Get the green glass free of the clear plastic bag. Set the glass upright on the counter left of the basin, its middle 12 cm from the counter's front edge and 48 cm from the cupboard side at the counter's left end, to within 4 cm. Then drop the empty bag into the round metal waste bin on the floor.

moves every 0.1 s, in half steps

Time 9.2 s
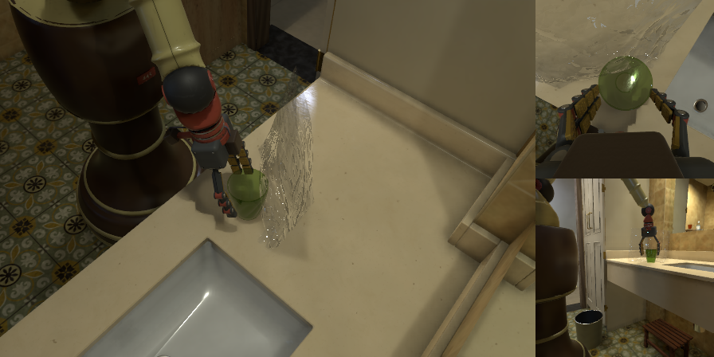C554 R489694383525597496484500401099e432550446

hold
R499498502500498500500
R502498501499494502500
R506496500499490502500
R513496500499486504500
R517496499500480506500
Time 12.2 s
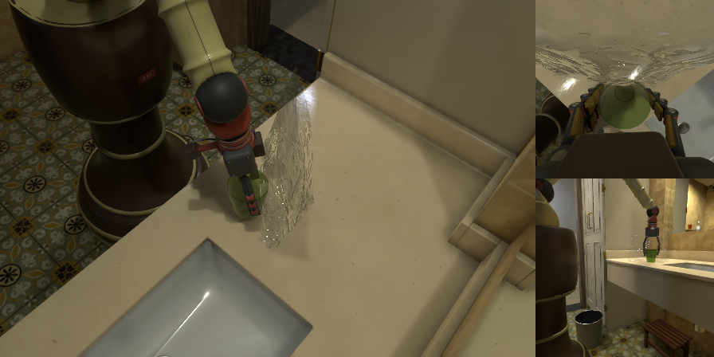C554 R496694381517599503518500402081e439555443

R488480505
R477478507
R467486511
R469496511
R479502506
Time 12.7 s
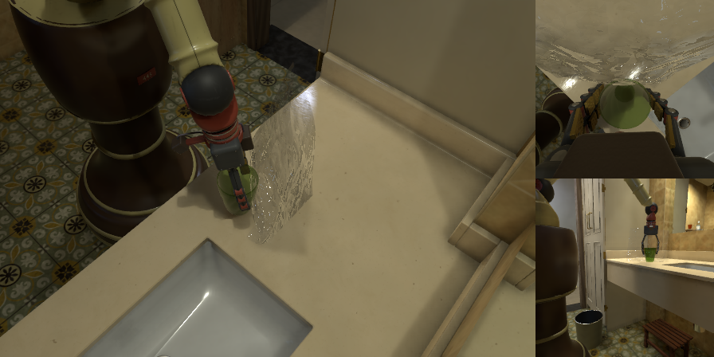C554 R491691383517598503518500402081e435552444

R488510505
R493512502
hold
hold
hold
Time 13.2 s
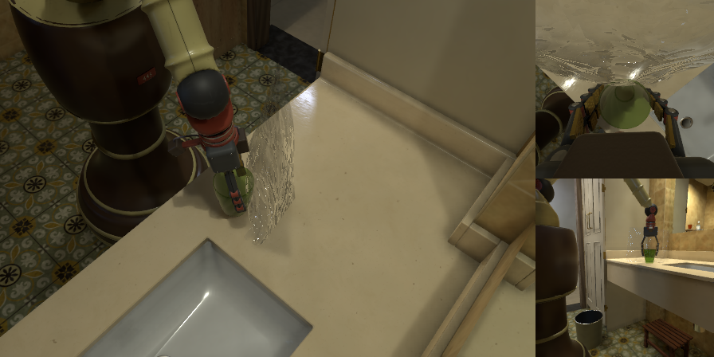C554 R489694383517599503518500402081e435553444

hold
hold
hold
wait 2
R499498502
R499500502500500500522
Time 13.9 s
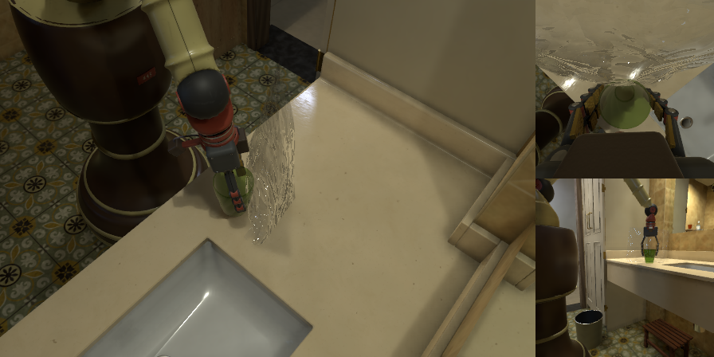C554 R489694383517599503518500402081e435553444

hold
hold
hold
hold
hold
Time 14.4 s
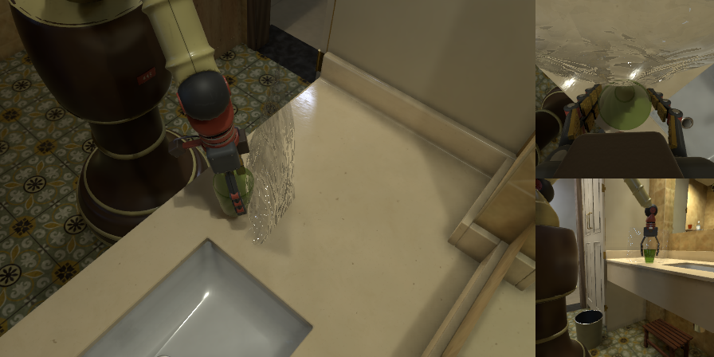C554 R489695383517599503518500402093e435553443

hold
hold
R497494501500500500506
R496484501
R494468500
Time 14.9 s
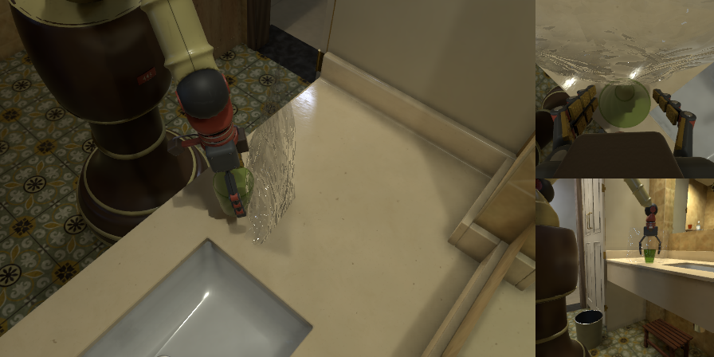C554 R489693383517599503518500402109e435552444

R491444501
R489426503500502500522
R487410502500510500500
R487406500499520502500
R492420500501528504500
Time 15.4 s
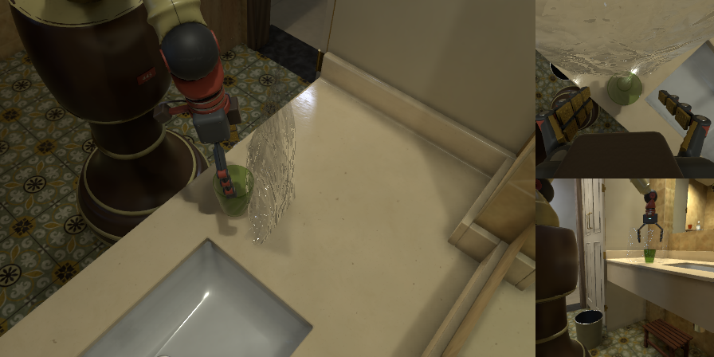C554 R486672383516599501508499400130e429541451

R497442501500534506500
R499456502500536506500
R499454502500534506500
R496454501500534506500
R496454501500536506500
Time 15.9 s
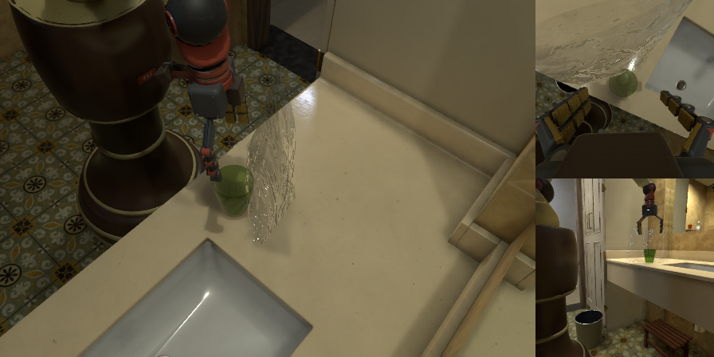C554 R485661382510599496475499403131e428534457

R496456501500536506500
R497456501500534506500
R497456501498534506500
R497454501498534506500
R495456503500534506500
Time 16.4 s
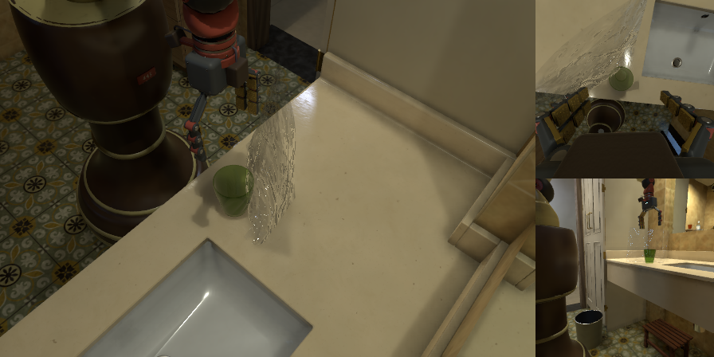C554 R485650383503600493446496416131e427530461

R497456501500536506500
R504458501500536506500
R510462503500534506500
R517468505500534506500
R527470506500534506500
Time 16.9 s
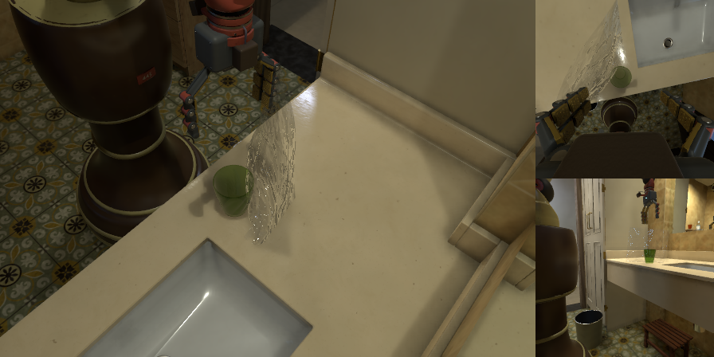C554 R487641383496600493424492436131e429528462

R537476509500534506500
R545482510500536506500
R555486511498536506500
R562492511499534504500
R565494512501534504500
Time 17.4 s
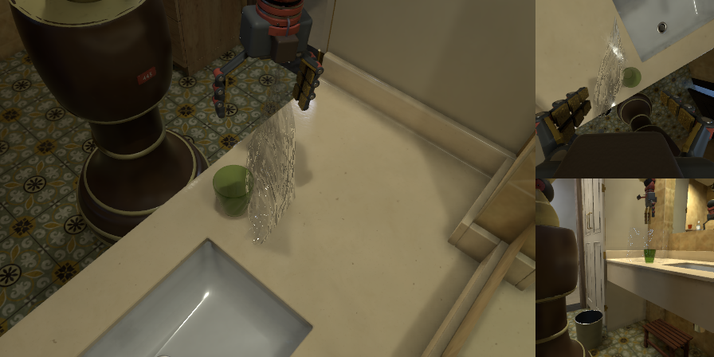C554 R502637385488599495407486467131e439533460

R565496512501534504500
R560496510499530504500
R549496511499524504500
R533494508499518502500
R522494505500512500500
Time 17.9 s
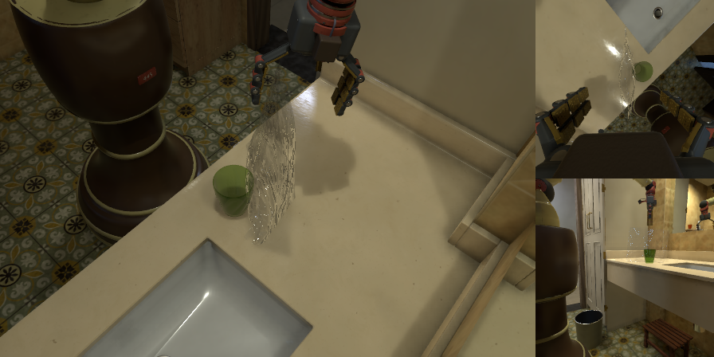C554 R516636387482598498402482490131e451541457

R508496500500506500500
hold
hold
R496496501
hold
hold
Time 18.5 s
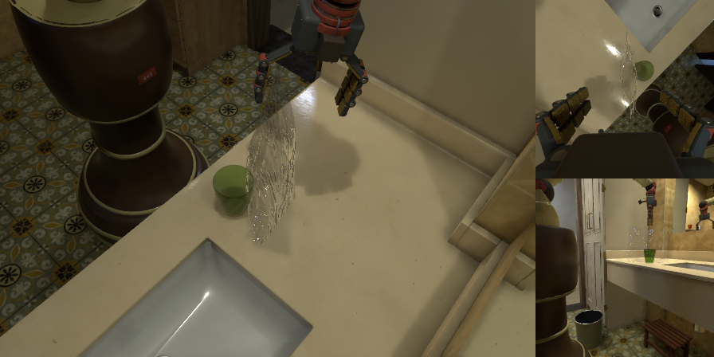C554 R516636387482598498402482492131e452542457

hold
R496496501
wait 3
R492508500
R486522498
R478538497
R474548496501500498500
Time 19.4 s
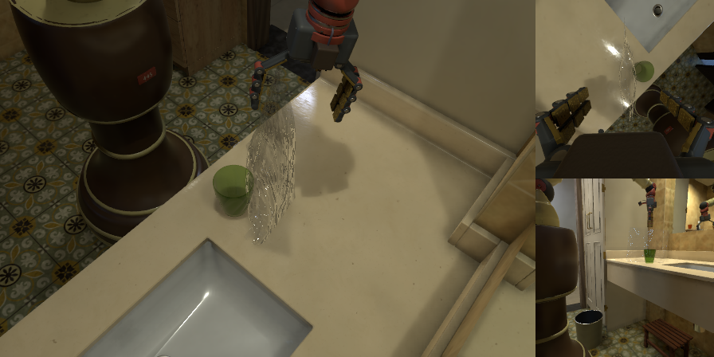C554 R515640387482598498402482492131e451543456

R471556497
R473560498
R477560499
R480556498
R482552498
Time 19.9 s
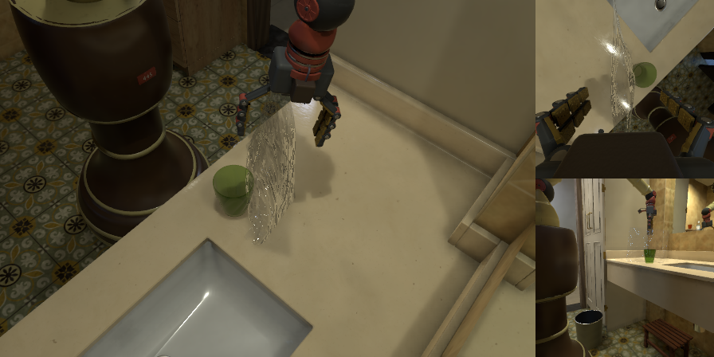C554 R508657386483598499402483491131e450546454

R484548499
R487538500
R489526501
hold
hold
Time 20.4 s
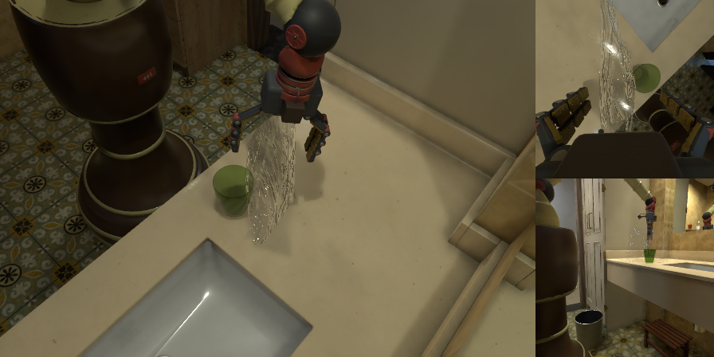C554 R506667386483598498402483491131e451549452

hold
R497498501500500500460
R497498501500500500460
R497498501500500500460
hold
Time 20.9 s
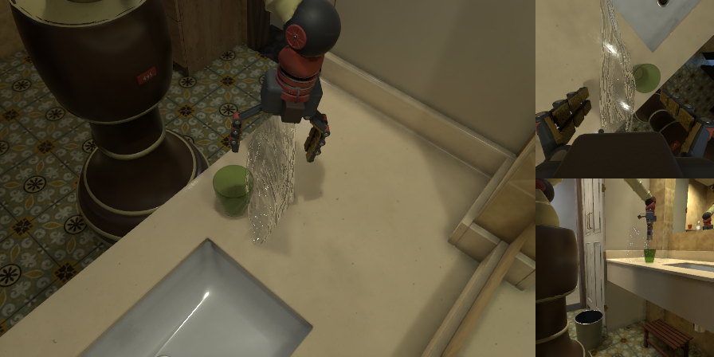C554 R506667386483598498402483491129e451549452

R497496501500500500460
R498496499500500500460
R498496499500500500460
R497496501500500500460
R497496501501500498460
